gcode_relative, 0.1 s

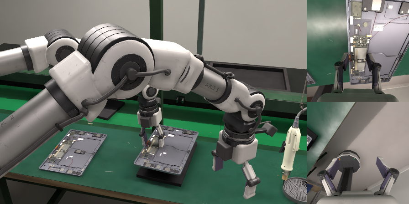R 680 -248 999, 0 0 -100, 0 -100 0, 96. L 717 193 823, 6 -8 -100, 64 -76 10, 49. Camera 213 -701 1574, 43 76 -49, 86 -50 -2

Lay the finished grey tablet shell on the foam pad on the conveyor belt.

T2 G91 G1 X-13.0 Y4.4 Z-0.1 A-0.5 B0.0 C1.5 S39.3
